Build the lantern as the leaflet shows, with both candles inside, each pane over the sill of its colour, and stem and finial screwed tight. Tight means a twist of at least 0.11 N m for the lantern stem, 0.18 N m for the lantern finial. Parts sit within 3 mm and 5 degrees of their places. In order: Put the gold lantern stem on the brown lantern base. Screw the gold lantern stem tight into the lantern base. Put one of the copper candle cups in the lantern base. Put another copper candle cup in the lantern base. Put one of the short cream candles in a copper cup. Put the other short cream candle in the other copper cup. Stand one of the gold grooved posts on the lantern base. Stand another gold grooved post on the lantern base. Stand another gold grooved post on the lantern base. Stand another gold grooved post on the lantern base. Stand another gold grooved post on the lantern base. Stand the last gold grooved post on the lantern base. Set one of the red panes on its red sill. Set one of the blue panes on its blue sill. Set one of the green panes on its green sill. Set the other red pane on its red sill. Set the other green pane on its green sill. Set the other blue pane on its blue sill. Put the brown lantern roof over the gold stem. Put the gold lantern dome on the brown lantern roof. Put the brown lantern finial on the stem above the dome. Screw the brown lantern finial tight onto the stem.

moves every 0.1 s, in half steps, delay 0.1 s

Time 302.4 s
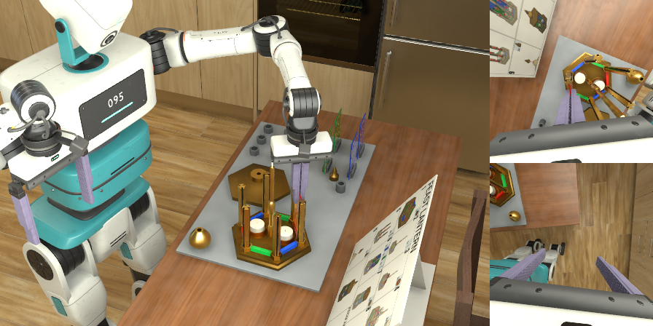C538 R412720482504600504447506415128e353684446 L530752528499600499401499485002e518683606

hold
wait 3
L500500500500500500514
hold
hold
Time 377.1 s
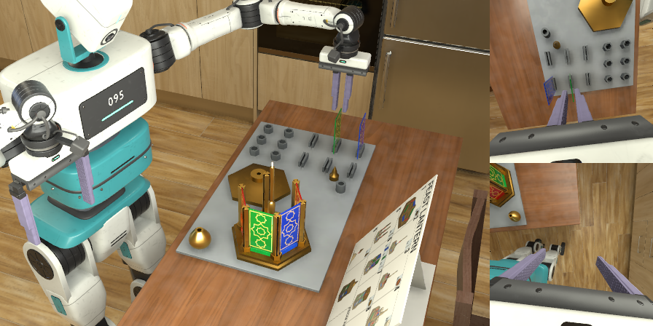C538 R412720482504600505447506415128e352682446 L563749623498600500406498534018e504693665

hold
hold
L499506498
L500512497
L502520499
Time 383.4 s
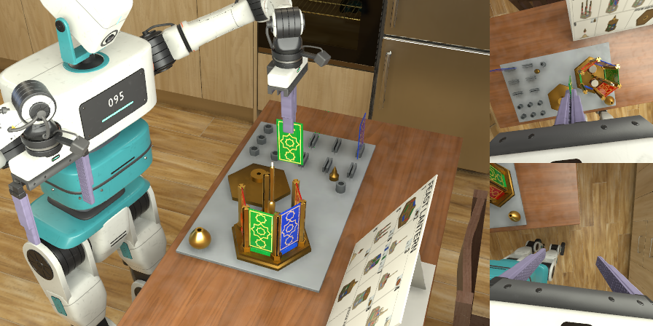C538 R412720482504600504447506415128e352683446 L529718551506600497462499407002e514670628

L476500463
L483508475
L492512486
L498514494
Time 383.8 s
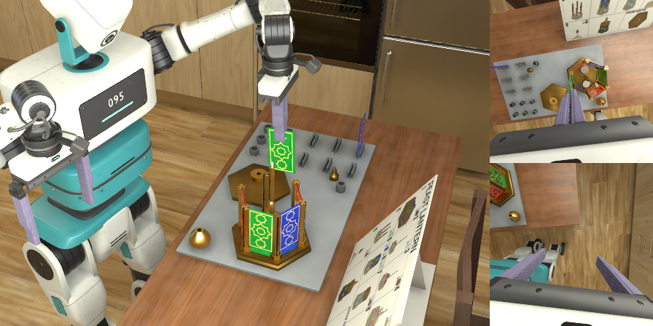C538 R412720482504600504447506415128e352683446 L524717543506600497464499407002e514668621

hold
hold
L500500500
hold
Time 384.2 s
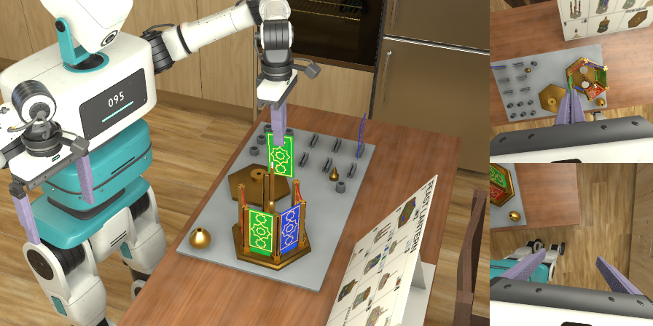C538 R412720482504600504447506415128e352683446 L523720542506600496464499407002e515669620

hold
L500504500
L500508500
L501508502
L501506502
L500504500
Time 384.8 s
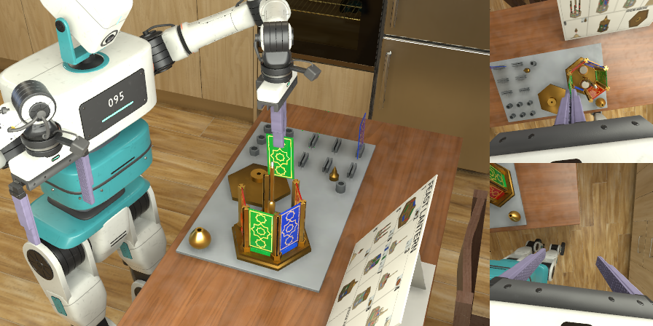C538 R412720482504600505447506415128e352683446 L523721542506600496464499407002e515670621

hold
L500502500
L498502501
L497500502
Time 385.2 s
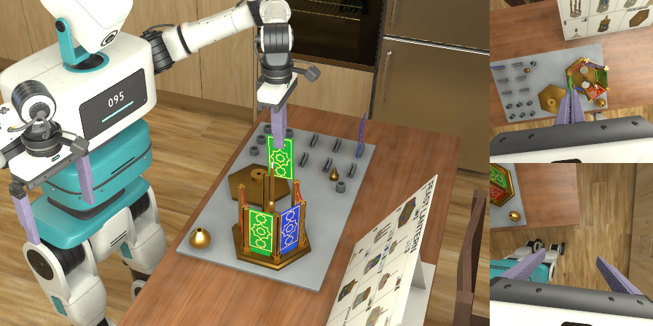C538 R412720482504600505447506415128e352683446 L523722542506600496464499407002e515670621

hold
L498500501
hold
L500504500
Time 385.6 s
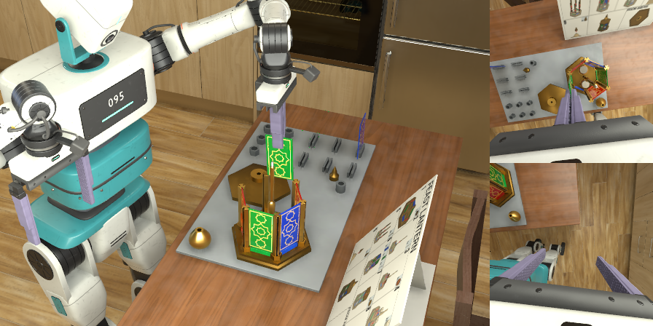C538 R412720482504600505447506415128e352683446 L523722542506600496464499407002e515670621

hold
L502504499
L503504498501500502500
L504506499502500503500
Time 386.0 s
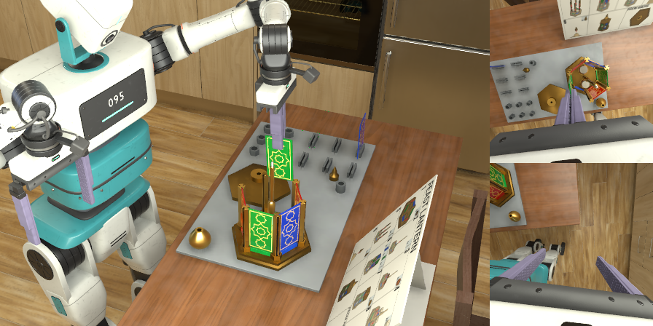C538 R412720482504600504447506415128e352683446 L523723542506600496464499407002e515670621

L504506499501500504500
L502506499501500504500
L502504499502500503500
L502506499502500503500
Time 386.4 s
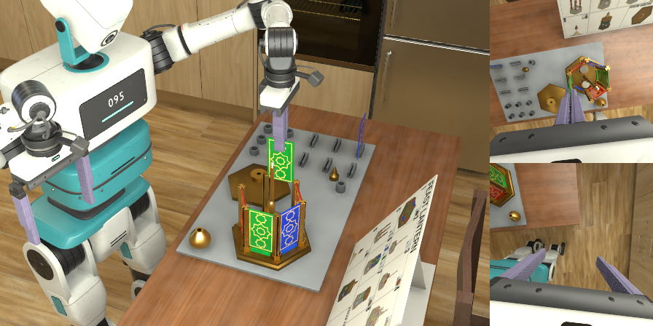C538 R412720482504600504447506415128e352683446 L524724542503600497464499407002e516671620

L502506499
L502504499500500503500e497496500
L502500499
hold
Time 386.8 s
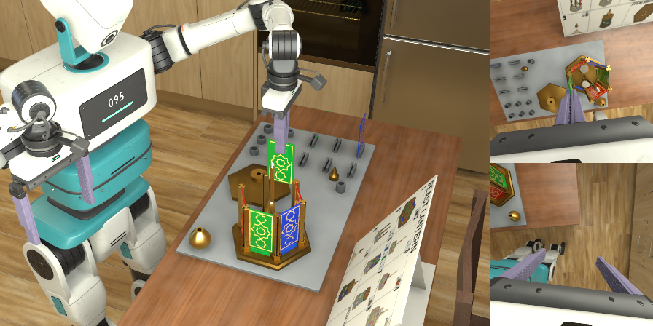C538 R412720482504600504447506415128e352683446 L524725542500600499464499407002e516671619

hold
hold
L501504502
L501510502
L500512500
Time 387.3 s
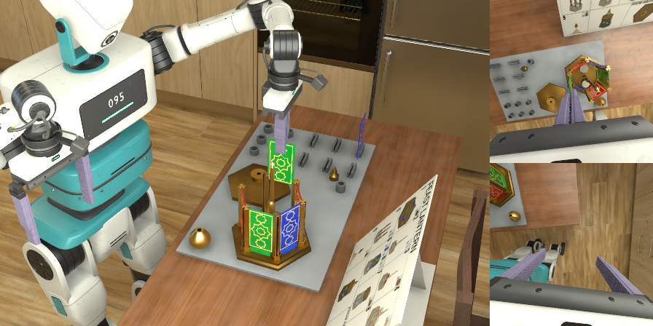C538 R412720482504600504447506415128e352683446 L524725542500600498464499407002e515671619

L500512500
L500512500
L501512502
L501512502
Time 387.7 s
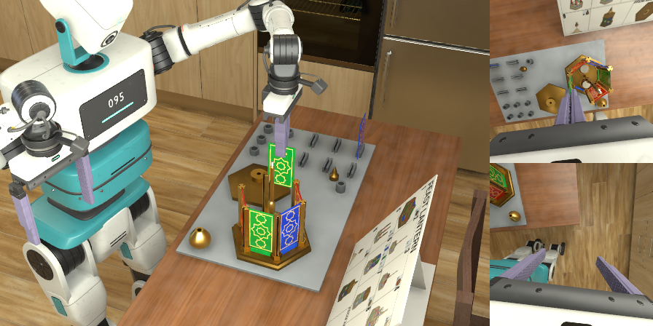C538 R412720482504600504447506415128e352683446 L524728542500600498464499407002e516672619

L500510500
L500510500
L500512500
L500512500
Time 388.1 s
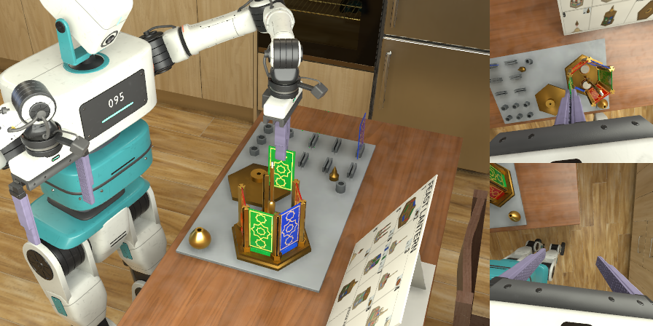C538 R412720482504600504447506415128e352683446 L524730542500600498464499407002e516673620

L500510500
L500510500
L499510498
L499510498
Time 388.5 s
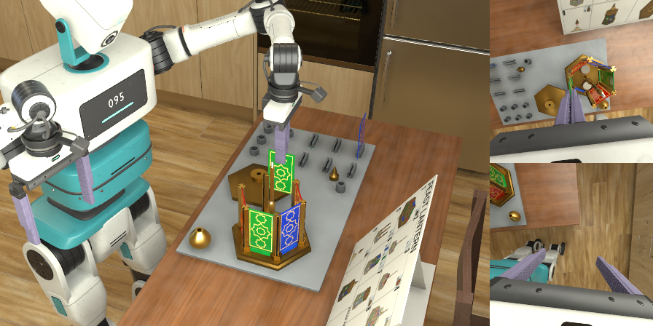C538 R412720482504600505447506415128e352683446 L524733542500600498464499407002e517674620

L500512500
L498512501
L498510501
L500510500
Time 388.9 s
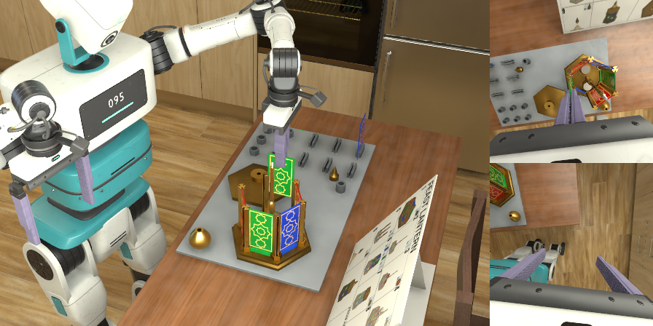C538 R412720482504600505447506415128e352683446 L524735542500600499464499407002e517676620

L502510499
L500512500
L500512500
L501510502
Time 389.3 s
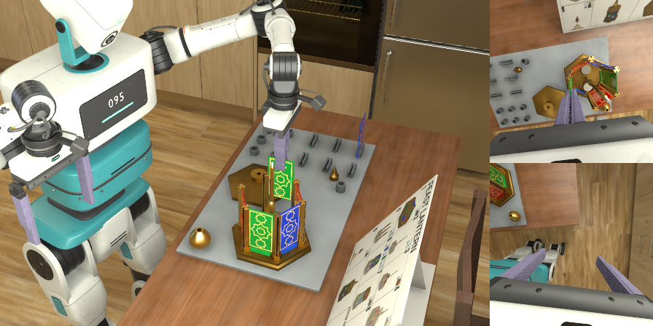C538 R412720482504600505447506415128e352683446 L524738542500600498464499407002e517677620

L501510502
L500512500
L500512500
L500510500
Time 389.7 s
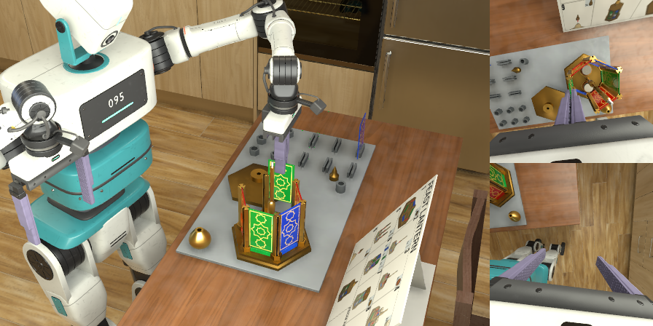C538 R412720482504600504447506415128e352683446 L524740542500600498464499407002e518678621

L500510500
L499510498
L499510498
L500512500
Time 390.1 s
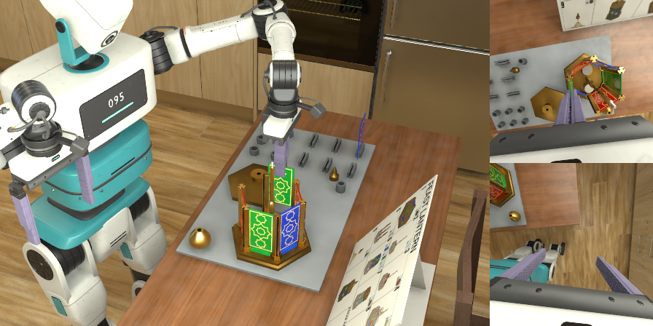C538 R412720482504600504447506415128e352683446 L524743542500600498464499407002e518679620

L502512499
L502510499
L500510500
L498512501
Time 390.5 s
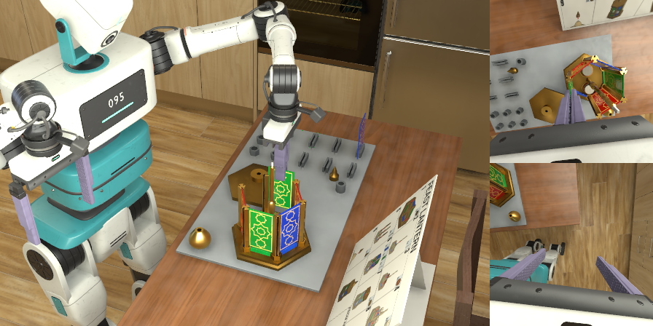C538 R412720482504600504447506415128e352683446 L525745542500600499464499407002e518680620

L498512501
L500512500
L500512500
L500510500
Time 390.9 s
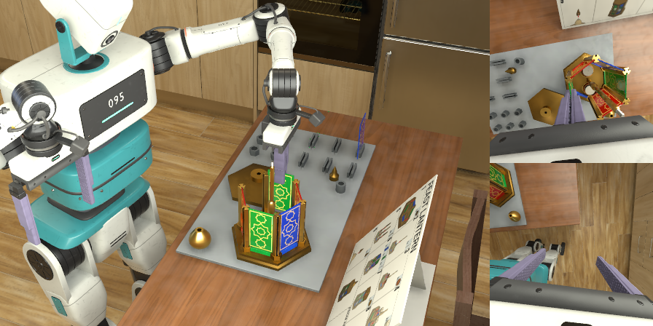C538 R412720482504600504447506415128e352683446 L524748542500600498464499407002e518681621

L500510500
L500510500
L500512500
L498512501
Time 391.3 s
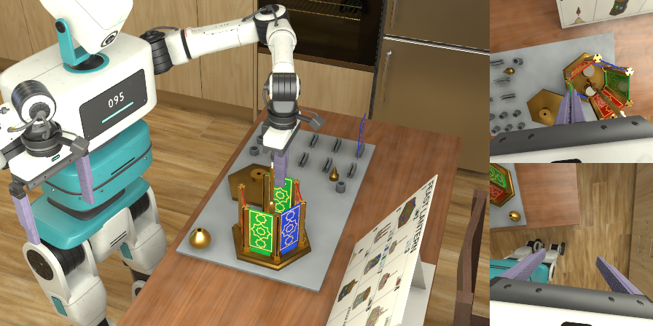C538 R412720482504600504447506415128e352683446 L524750542500600498464499407002e519682620

L497512500
L499508498
L500500500
hold
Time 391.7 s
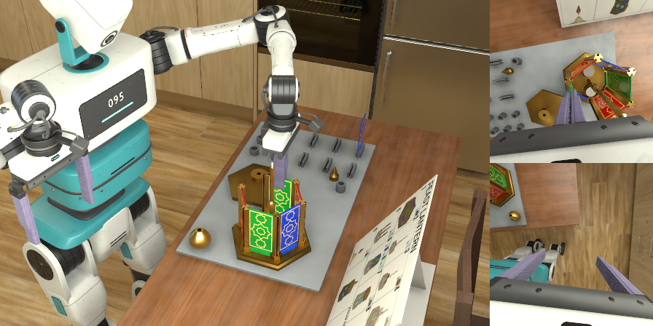C538 R412720482504600504447506415128e352683446 L524752542501600499464499407002e519682620

hold
hold
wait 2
L500500500500500500514
hold
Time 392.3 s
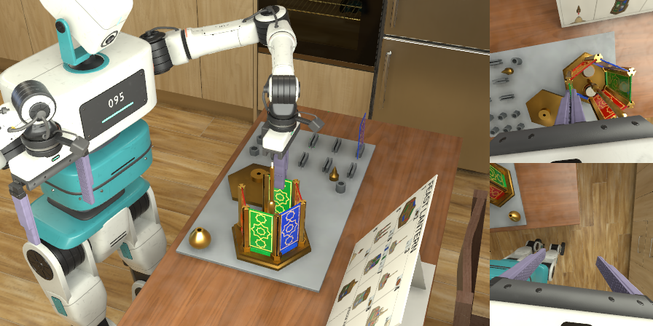C538 R412720482504600505447506415128e352683446 L524752542500600498464499407002e519683621

hold
hold
hold
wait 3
L500492500
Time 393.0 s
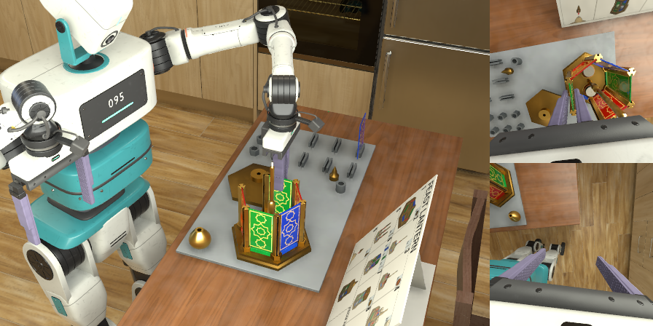C538 R412720482504600504447506415128e352683446 L524752542500600498464499407016e519683621

L500482500
L500464500
L501452502
L505450506
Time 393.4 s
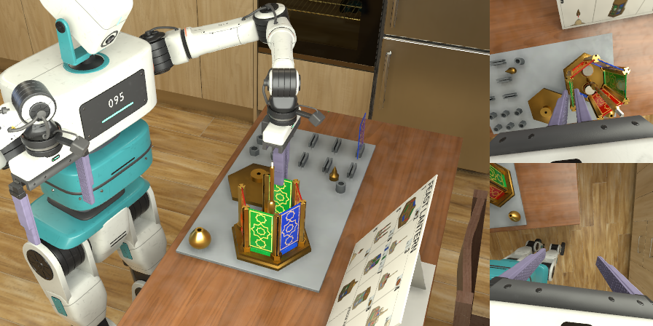C538 R412720482504600504447506415128e352683446 L524746542500600498464499407016e518681621

L510458513
L522474526
L531488540
L537496545500506500500
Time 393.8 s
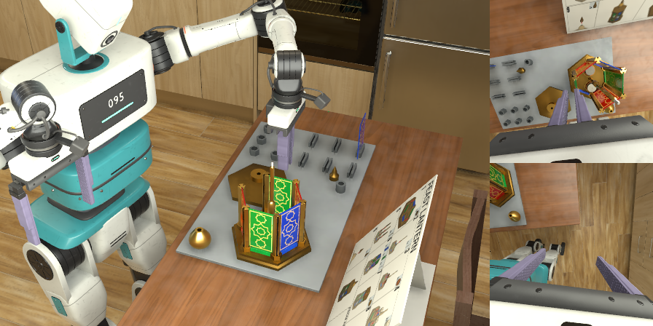C538 R412720482504600505447506415128e352683446 L528738546500600498464499407016e518678623

L538500546500516500500
L538502546502524499500
L537502545502532499500
L536502543500534500500
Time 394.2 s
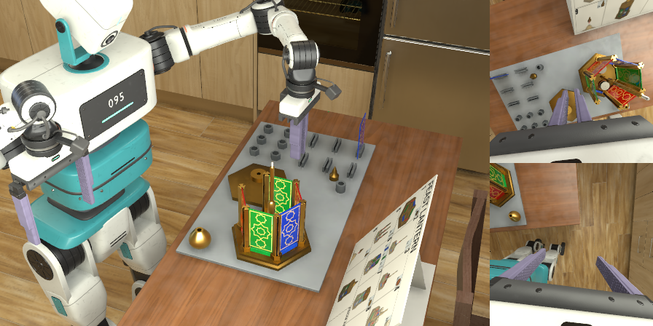C538 R412720482504600505447506415128e352683446 L535738555500600498454499411016e517680632

L537502545501534502500
L537500545501534502500
L539500543500534500505e494502528
L540500545500534497500
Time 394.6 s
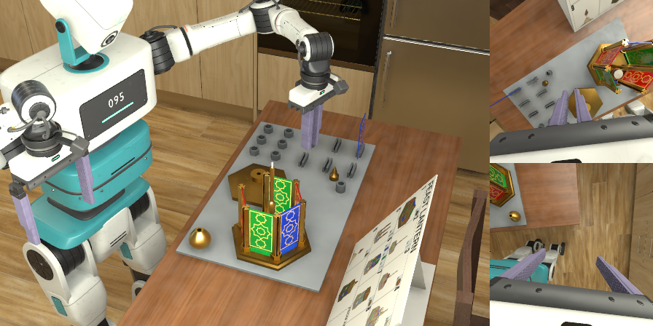C538 R412720482504600505447506415128e352683446 L542738564499600499432498426016e516683638

L540500545500536497500
L538504546500536500500
L538504546500534500497
L535504546500534500500
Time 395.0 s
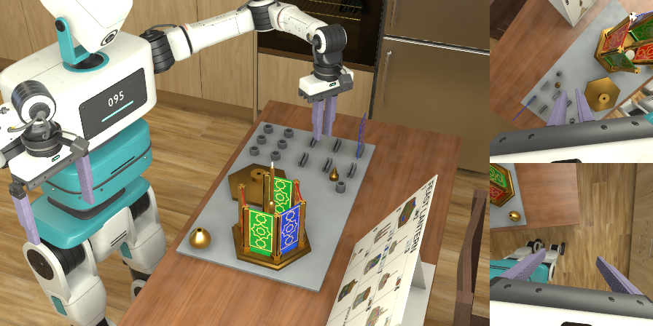C538 R412720482504600505447506415128e352682446 L550739575499600498413498450021e515684644

L535502546502534499500
L534502544502534499500
L535502541500534500500
L537502542500534500500
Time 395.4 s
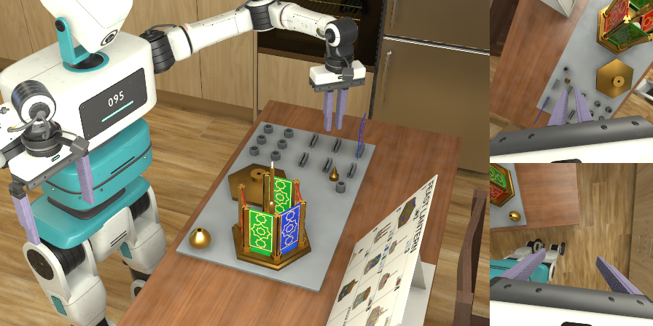C538 R412720482504600505447506415128e352682446 L557739585499600499403499474018e513686648

L539500543500536500500
L537498545502536499500
L538498546502534499500
L538500546500534500500
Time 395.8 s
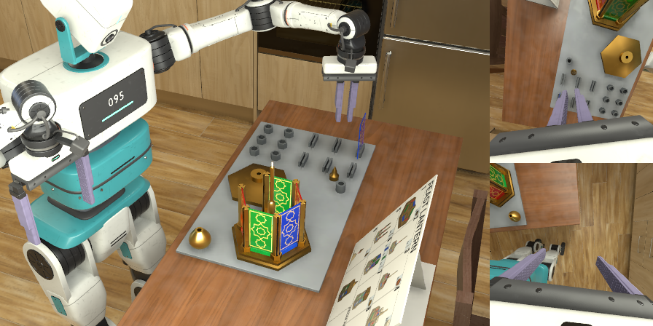C538 R412720482504600504447506415128e352682446 L564739595498600499400499501018e513687650

L540500545500534500500
L539500543502534499500
L536502543502534499500
L537504545502524499500
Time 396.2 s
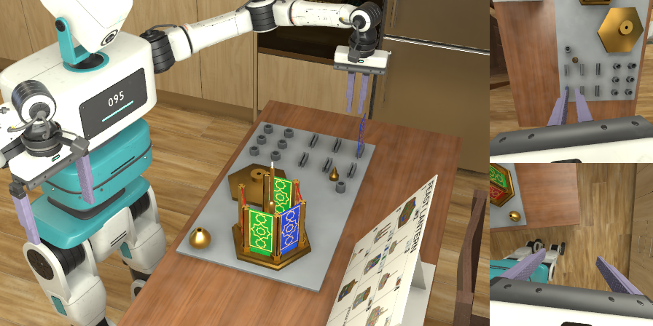C538 R412720482504600504447506415128e352682446 L571739606498600499404498527018e513687649

L537506545500510500500
L530516535
L522526526500502497500
L514536515
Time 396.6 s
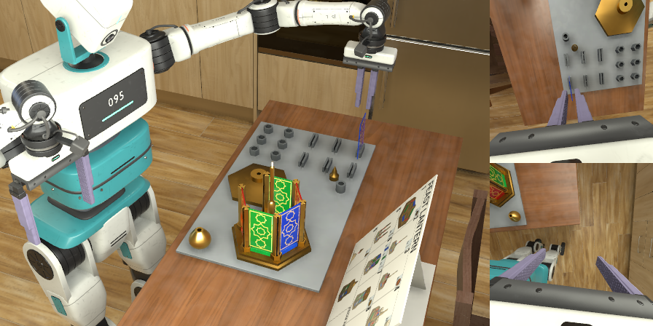C538 R412720482504600504447506415128e352682446 L578742615498600499406498534018e514688647

L506540508
L502532503
L501520502
L500510500
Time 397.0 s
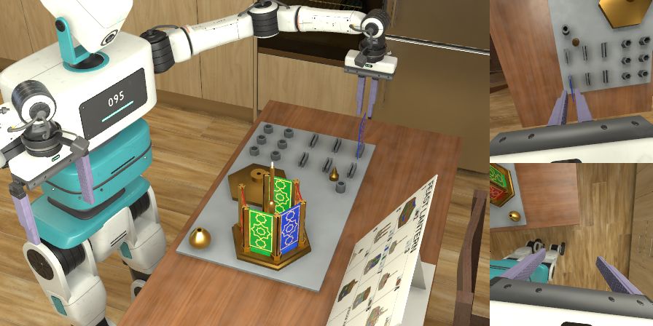C538 R412720482504600505447506415128e352682446 L580749617499600500406499535018e514691648

hold
hold
hold
L502504499
L502512499
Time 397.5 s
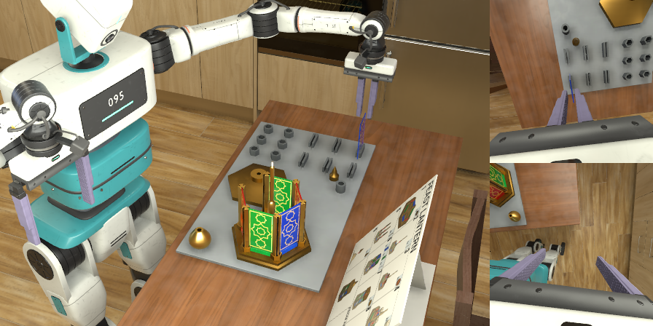C538 R412720482504600505447506415128e352682446 L580750617499600500406499535018e514691648

L502520499
L502526499e502502499
L500530500
L500528500
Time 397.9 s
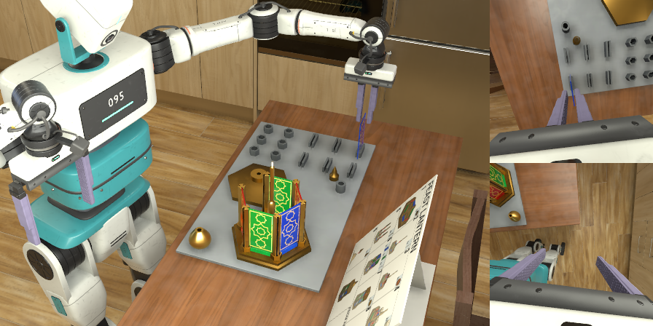C538 R412720482504600504447506415128e352683446 L580755616499600500406499535018e514692648

L498520501
L498512501
hold
L500502500
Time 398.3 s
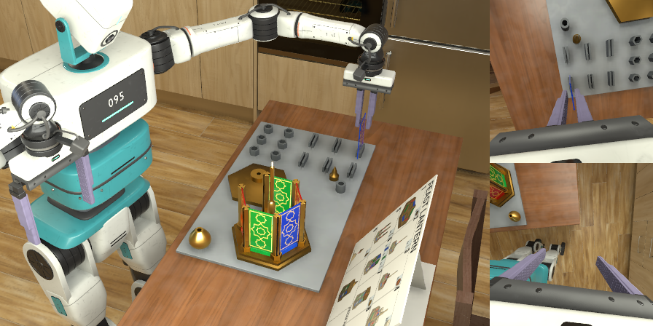C538 R412720482504600504447506415128e352683446 L580759616499600500406499535018e514693649

hold
hold
L500500500500500500494
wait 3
L500500500500500500496
